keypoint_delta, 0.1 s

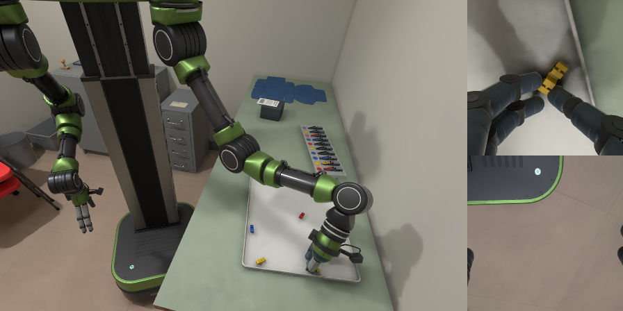R -565 824 620, 7 99 -13, 33 -15 -93, 126, tips 0 -75 146, 12 74 147, -12 74 147. L 240 634 343, -5 99 15, -54 10 -84, 3, tips 0 11 146, 12 -11 147, -12 -7 147. Base. Camera 1476, 2 62 79, 100 -3 0

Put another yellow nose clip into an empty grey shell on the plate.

R500500500t500500500i500500500m500500500 L500488501502500505497501498t500496498i500505498m500502499 B500500500
